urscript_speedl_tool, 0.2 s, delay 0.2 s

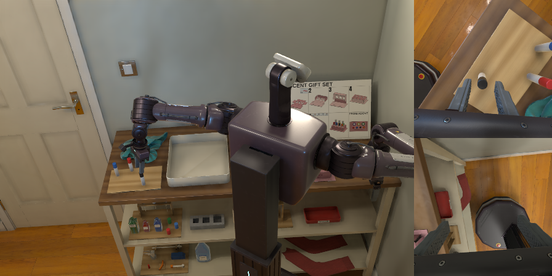R 554 1295 1206, 0 100 1, 0 1 -100, 110. L -431 1322 1440, -18 98 -10, -51 0 86, 37. Base. Camera 1440, -5 63 78, 100 9 0

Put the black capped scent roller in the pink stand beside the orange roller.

speedl(in_tool([0.000, 0.000, 0.000, 0.00, 0.00, 0.00]), a=5) # right
rq_move(0) # right
speedl(in_tool([-0.019, 0.000, 0.076, 0.01, 0.00, 0.00]), a=5) # left
rq_move(192) # left
set_base([0.000, 0.000, 0.00])
